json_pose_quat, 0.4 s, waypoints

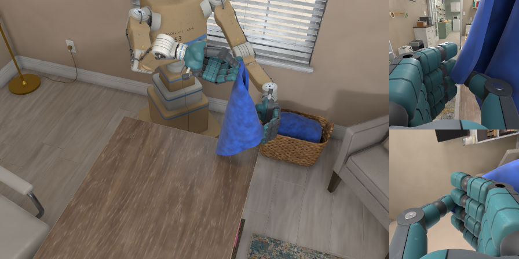R 837 -141 1323, 69 71 -11, -23 7 -97, 0, tips 0 -11 178, 43 5 183, 14 5 183, -14 5 183, -43 5 183. L 923 -14 994, 76 -65 2, -65 -76 0, 0, tips 0 14 180, 43 -5 183, 14 -5 184, -14 -5 183, -43 -5 183. Camera 1728 -751 2145, -61 31 -73, 45 89 0
{"right": {"position": [0.837, -0.141, 1.323], "rotation": [0.642, -0.656, 0.353, -0.183], "gripper": 0.000, "thumb": [0.000, -0.011, 0.178], "index": [0.043, 0.005, 0.183], "middle": [0.014, 0.005, 0.183], "ring": [-0.014, 0.005, 0.183], "little": [-0.043, 0.005, 0.183]}, "left": {"position": [0.923, -0.014, 0.994], "rotation": [0.247, 0.656, -0.244, 0.670], "gripper": 0.000, "thumb": [0.000, 0.014, 0.180], "index": [0.043, -0.005, 0.183], "middle": [0.014, -0.005, 0.184], "ring": [-0.014, -0.005, 0.183], "little": [-0.043, -0.005, 0.183]}}

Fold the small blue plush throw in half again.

{"right": {"rotation": [0.642, -0.656, 0.353, -0.182], "thumb": [0.000, 0.010, 0.168], "index": [0.043, -0.005, 0.179], "middle": [0.014, -0.005, 0.179], "ring": [-0.014, -0.005, 0.179], "little": [-0.043, -0.005, 0.179]}, "left": {"thumb": [0.000, -0.011, 0.167], "index": [0.043, 0.005, 0.178], "middle": [0.014, 0.005, 0.178], "ring": [-0.014, 0.005, 0.178], "little": [-0.043, 0.005, 0.178]}}
